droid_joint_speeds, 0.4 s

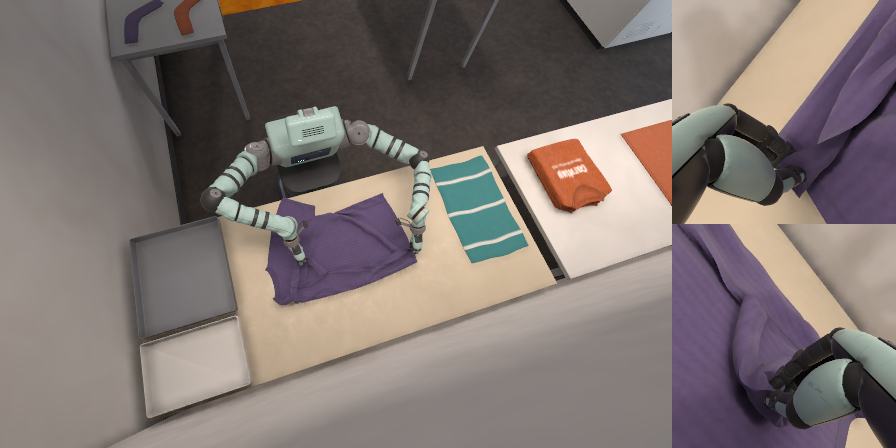R joints 128 72 -110 119 -132 62 -116, 577 -171 53, 0 0 -100, 100 8 0, 0, tips 14 37 103, 17 49 105, 3 45 103. L joints 72 69 -39 88 86 -80 54, 677 320 38, 0 0 -100, -100 6 0, 0, tips 16 -36 103, 19 -48 106, 7 -45 105. Torso joints 108. Base. Camera 937 -164 1430, -32 13 -94, 30 95 3

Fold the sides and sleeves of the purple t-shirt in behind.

[-0.01, 0.00, 0.00, 0.00, -0.01, 0.00, 0.01, 1.00, 0.000, 0.000, 0.000, -0.001, -0.003, -0.002, 0.001, -0.002, -0.002, 0.00, 0.00, 0.00, 0.01, 0.00, 0.00, 0.00, 1.00, 0.000, 0.000, 0.000, 0.000, 0.000, 0.000, 0.000, 0.000, 0.000, 0.000, 0.000, 0.000, 0.000]
